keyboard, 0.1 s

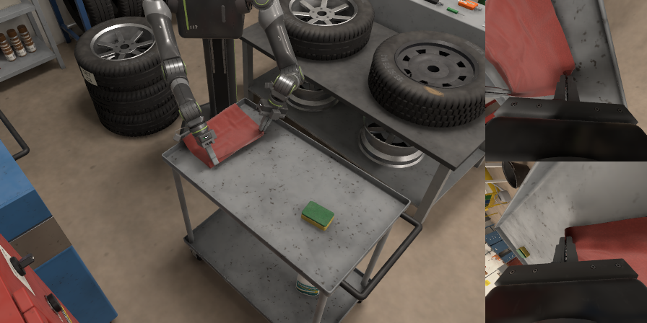R -137 1187 1034, 39 78 -49, -31 61 73, 2. L 48 1184 1207, -38 91 -13, 89 40 23, 2. Camera 2001, -2 76 66, 100 3 0

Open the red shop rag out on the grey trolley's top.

R> d5 f3 s5 x2 L> d5 f3 s5 l1 z2
